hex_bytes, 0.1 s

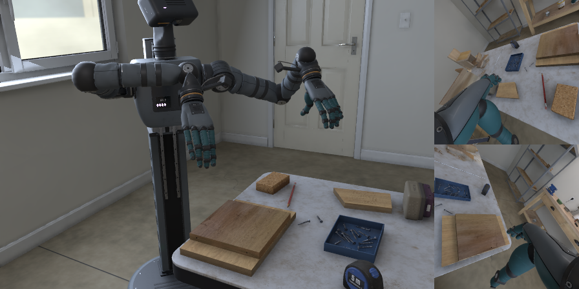R -43 329 934, 0 100 0, 26 0 -97, 96, tips 15 -12 123, 21 106 124, 4 106 125, -13 107 122, -28 104 102. L 293 319 1168, 0 100 0, -25 0 97, 96, tips 15 35 107, 21 -129 108, 4 -129 110, -13 -129 106, -30 -123 87. Camera 520, -1 31 95, 100 4 0

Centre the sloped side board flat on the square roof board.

71F7D87F08008008000008008008008008008008008008008008008008008008007E87C78C77FC8018800007FE8108177FF819826800836828800809810800800800
